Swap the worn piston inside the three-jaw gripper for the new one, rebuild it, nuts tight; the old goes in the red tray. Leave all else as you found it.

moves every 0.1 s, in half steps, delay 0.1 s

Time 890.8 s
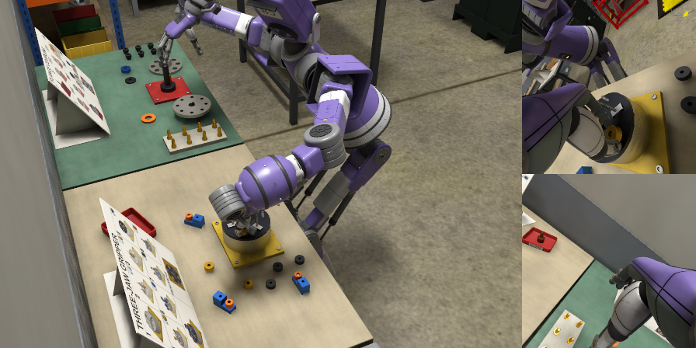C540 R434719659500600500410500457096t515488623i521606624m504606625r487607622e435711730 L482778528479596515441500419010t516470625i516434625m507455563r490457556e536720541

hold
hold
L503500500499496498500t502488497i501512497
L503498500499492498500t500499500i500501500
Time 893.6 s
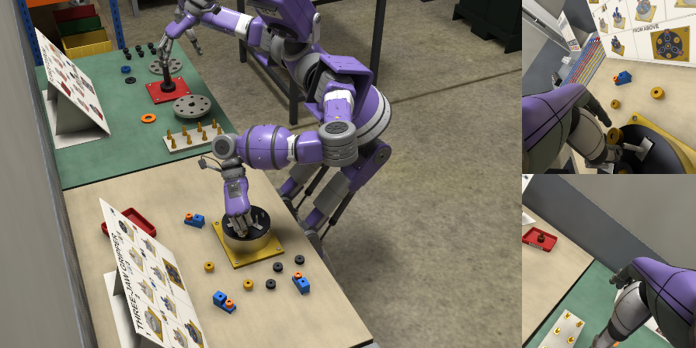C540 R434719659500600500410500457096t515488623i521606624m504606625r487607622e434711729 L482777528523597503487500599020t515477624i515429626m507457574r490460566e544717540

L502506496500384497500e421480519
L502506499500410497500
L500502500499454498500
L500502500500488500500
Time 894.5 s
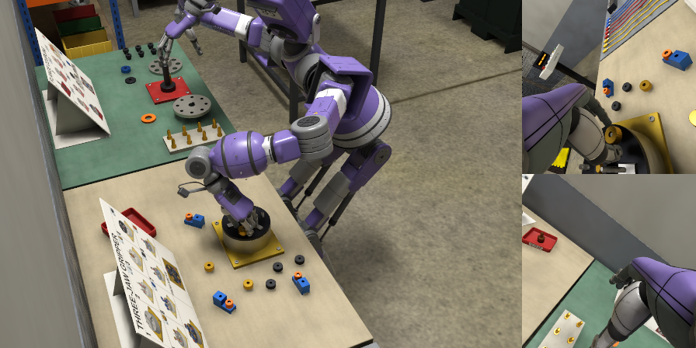C540 R434719659500600500410500457096t515488623i521606624m504606625r487607622e434711729 L482778528516597518425500566019t515477624i515430626m507457574r490460566e528715543

L500500500500508500500t500495500i500501500
L500500500500510500500
L498500501500516500500t500493498i501509498m500500499r500500499e503490500
L498500501500538500500t501486496i502518495m500500497r500500497
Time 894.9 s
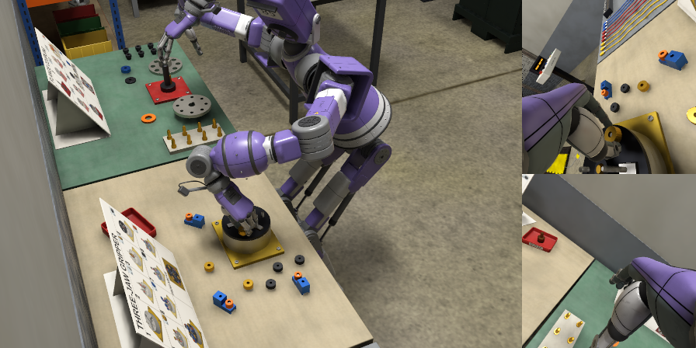C540 R434719659500600500410500457096t515488623i521606624m504606625r487607622e434711729 L482778528517597517429500570013t515472625i515432626m507457574r490460566e528715543

L500500503500576500500t502480493i504524492
L499500506500604500500i504523492m500500497r500500497
L499500506500616500500t502479493i504523492m500500497r500500497e580498488
L499502506500616500500t501479493m500500497e595514489
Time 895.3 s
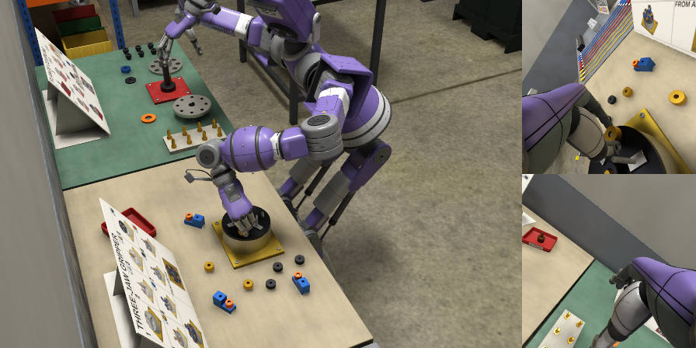C540 R434719659500600500410500457096t515488623i521606624m504606625r487607622e434711729 L482779529524597508468500595010t516471624i516435626m507456571r490460563e536713541

L499502506501616502500m500500497r500500497
L501502504503614500500e618552499
L504500505502614499500t503479493m500500497r500499497
L505500503500614500500
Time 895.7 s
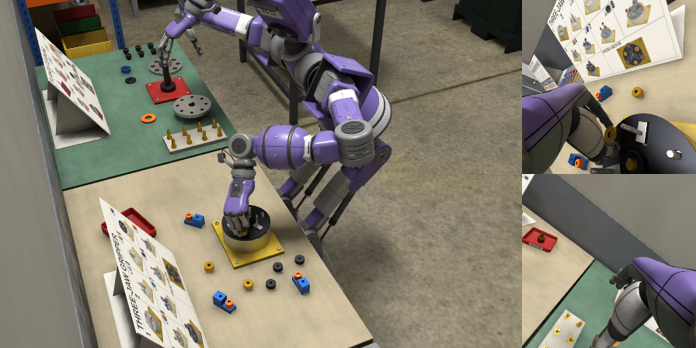C540 R434719659500600500410500457096t515488623i521606624m504606625r487607622e434711729 L482779529522597488548500588010t514471624i516435626m507456568r490460559e557719540

L505502503501608502500t504479493m500500497r500499498
L505502503503604500500
L504502502502598499500m500499498r500499499
L504502502502592499500
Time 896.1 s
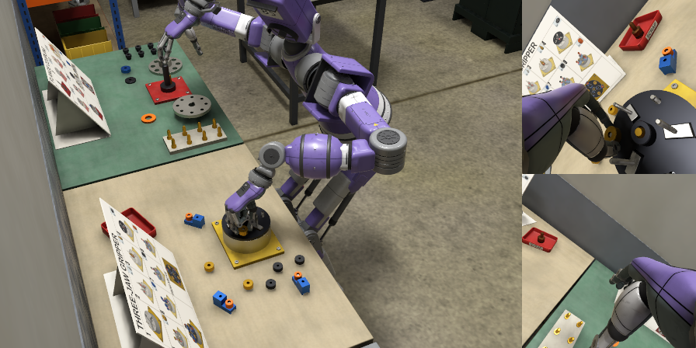C540 R434719659500600500410500457096t515488623i521606624m504606625r487607622e434711729 L482779529508597476596500529010t514471624i516435626m507456565r490458557e577727544

L506502501503588500500
L506502498501590502500
L506502498500590500500
L504502499500598500500
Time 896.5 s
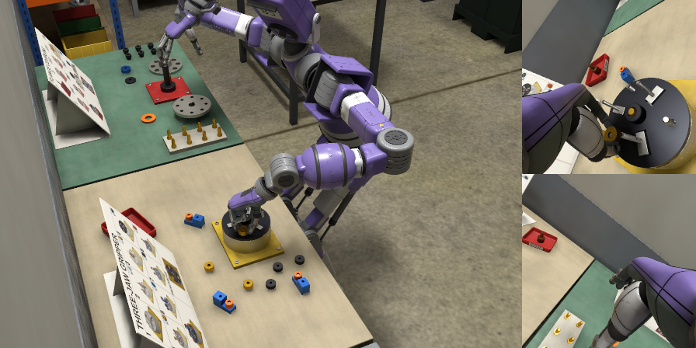C540 R434719659500600500410500457096t515488623i521606624m504606625r487607622e434711729 L483779529492597477594500466011t514471624i516435626m507455563r490458556e580728546

L503502498502604499500
Re502500499 L503502498500612500500e409466475
L502502496499614498500
L502502496499616498500
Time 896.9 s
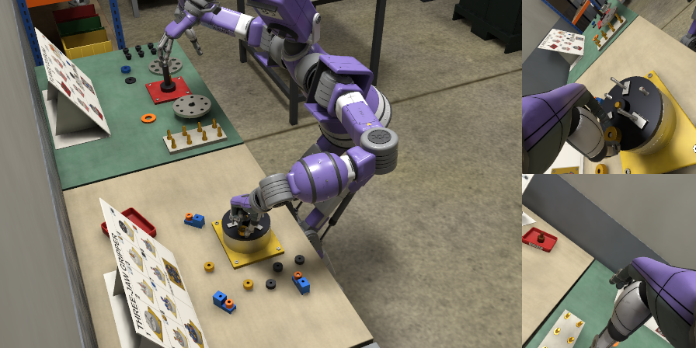C540 R434719659500600500410500457096t515488623i521606624m504606625r487607622e434711729 L483779529478597488548501412011t514471624i516435626m507455563r490458556e568724541

L501502494499616498500t504478493i502522492m500500499r499499499e374480495
L501502494499618498500
L499502496499612498500
L498502497500574497500
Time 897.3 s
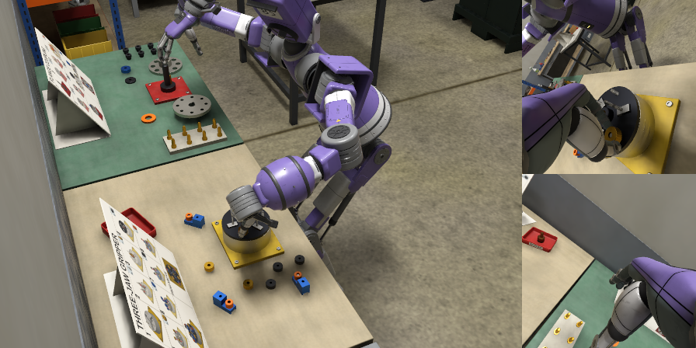C540 R434719659500600500410500457096t515488623i521606624m504606625r487607622e434711729 L483779528475597508468500405011t515471624i515435625m507455563r489457556e543720540

L499502498498532497500
hold
hold
L500500500499496498500t502482495i503517495
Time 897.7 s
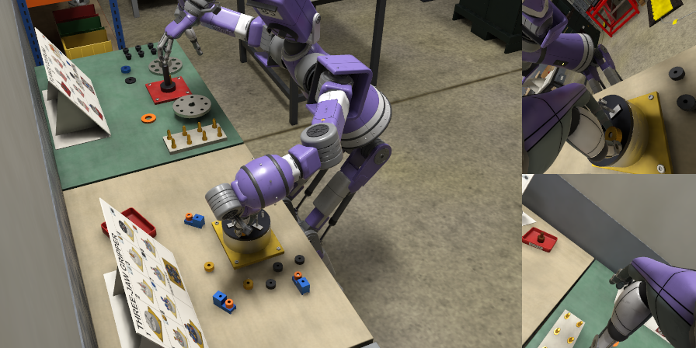C540 R434719659500600500410500457096t515488623i521606624m504606625r487607622e434711729 L483779528480597515439500421011t516471624i515436625m507455563r489457555e534720541

L500498500500492500500t501493498i501507498
Re500500500 L502496499500482500500t500501500i500499500e513492497
L501494502500468500500t500501500i500499500
L502494503500434500500t500502500i500499500
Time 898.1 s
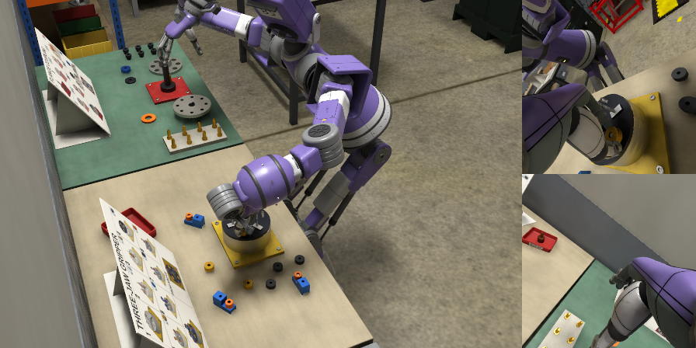C540 R434719659500600500410500457096t515488623i521606624m504606625r487607622e434711729 L483778528479597514444500417013t516472624i515434626m507455563r489457555e535719541

L502496503500404500500t500502500i500498500
L504496505500388500500t500505500i500495500m500500501r500501501
L499496506500386500500t500504500m500501506r500501505
L499498506501384502500t499502500i500498500m500501508r501503506
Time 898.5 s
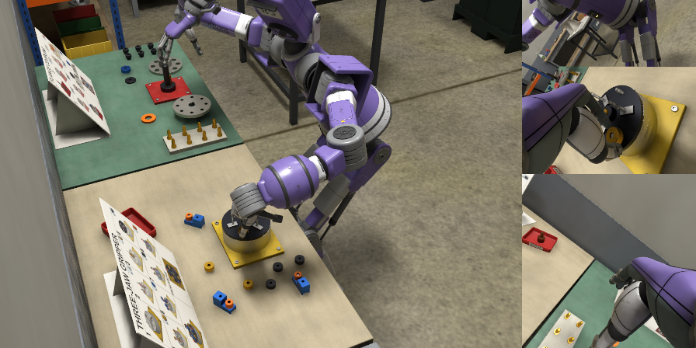C540 R434719659500600500410500457096t515488623i521606624m504606625r487607622e434711729 L483778528476597499500499400017t516475625i515431626m507455563r489457556e552721539

L498498504500386503500m500501507r501503507
L498500504500392503500m499500506r500501505
L497500505500398503500m499501503r500500504
L497498505500404503500m500500502
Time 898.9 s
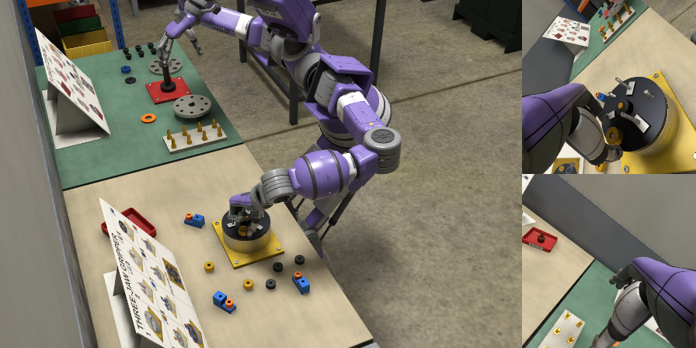C540 R434719659500600500410500457096t515488623i521606624m504606625r487607622e434711729 L483778529484597482571499430020t515477625i515429626m507457571r490460563e574726543

L497498502500408503500m500499501
L496498501500412503500m500499501r500500501
L496498501500412500500
L493498501498408501500m500500501
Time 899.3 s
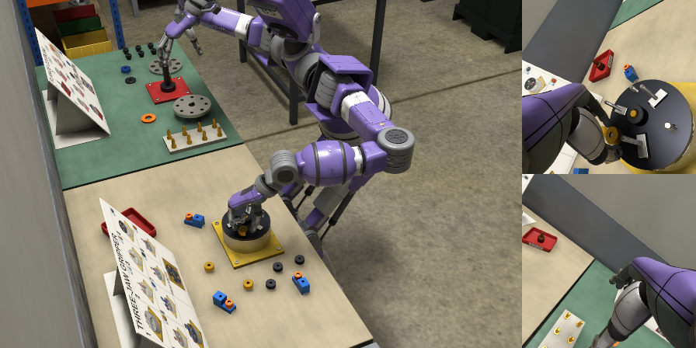C540 R434719659500600500410500457096t515488623i521606624m504606625r487607622e434711729 L483778529498597476599499488020t515477625i515429626m506457573r490460566e581728546

L492500499498402501500
Re502500499 L493500498498394501500e425476475
L495498497500388500500
Re501500502 L496496495497384500500e386462478
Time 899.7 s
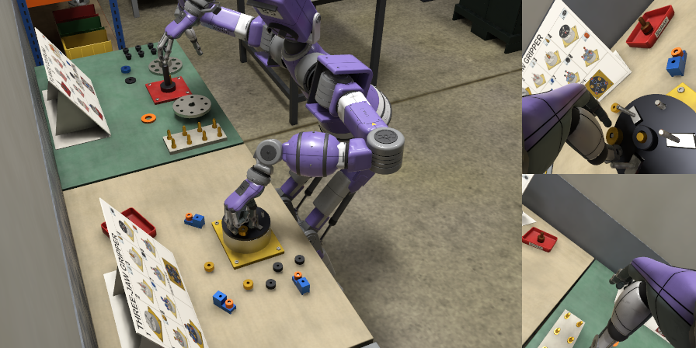C540 R434719659500600500410500457096t515488623i521606624m504606625r487607622e434711729 L482778529513597480584499554019t515477625i515429626m506457574r490460566e571725543

L499502496499384498500
L499498493499384498500e384462497
L501500494500384497500
L501498494500382497500
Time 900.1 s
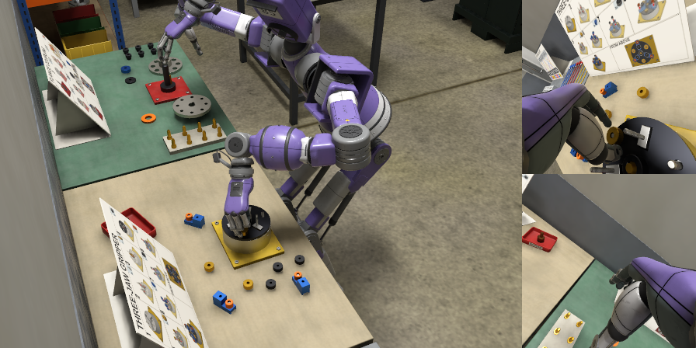C540 R434719659500600500410500457096t515488623i521606624m504606625r487607622e434711729 L482778529523597496519500598019t515477625i515429626m506457574r490460566e549719540

L500504497502384496500e408482516
L502508496500382497500e416474520
L502506496499406498500e438474518
L502502499499454498500
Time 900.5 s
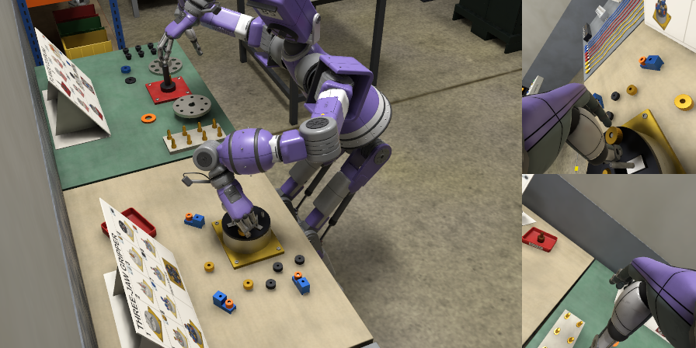C540 R434719659500600500410500457096t515488623i521606624m504606625r487607622e434711729 L482778528519597515440500580019t515477625i515429626m506457574r490460566e531715542

L500500500500488500500
hold
hold
L500500500500504500500t500495500i500506500
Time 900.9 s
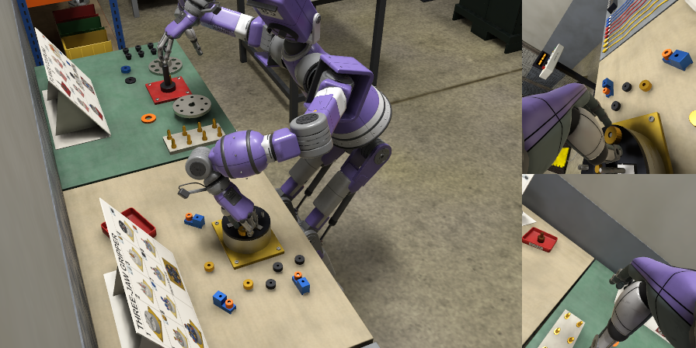C540 R434719659500600500410500457096t515488623i521606624m504606625r487607622e434711729 L482779528516597518425500566019t515477625i515429626m506457574r490460566e527713543

L500500500500506500500
L500500500500506500500t500495500i500507500
L500500500500508500500t500495500
L500500500500512500500t501495499i501507498
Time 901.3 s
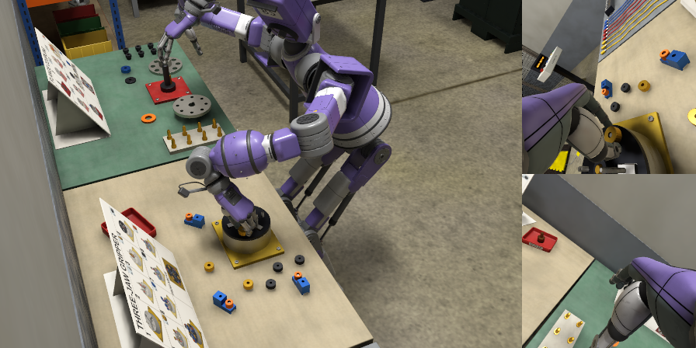C540 R434719659500600500410500457096t515488623i521606624m504606625r487607622e434711729 L482779528517597518427500568013t515473625i515433626m506457574r490460566e528713543

L498500501500524500500t501487496i502514495m500500497r500500497
L500500503500558500500t502480493i504521492
L498500504500592500500t501479493i504522492m500500497r500500497
L497498505500612500500m500500497r500500497e570494488
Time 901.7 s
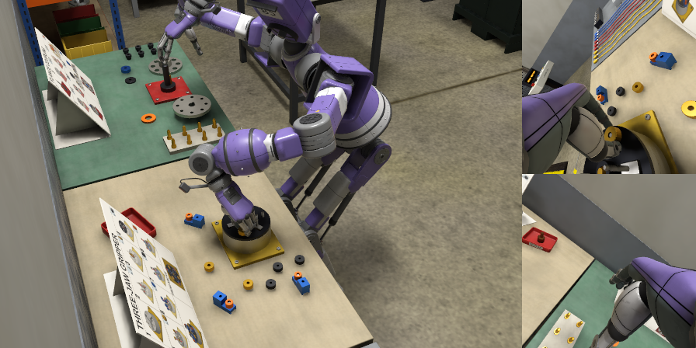C540 R434719659500600500410500457096t515488623i521606624m504606625r487607622e434711729 L482779528520597514442500582011t516471624i515435625m506456572r490460564e530713543

L498500507500616500500m500500497
L498500507500616500500m500500497r500500497e607530487
L501500507501616502500m500500497r500499497
L502500506501616502500
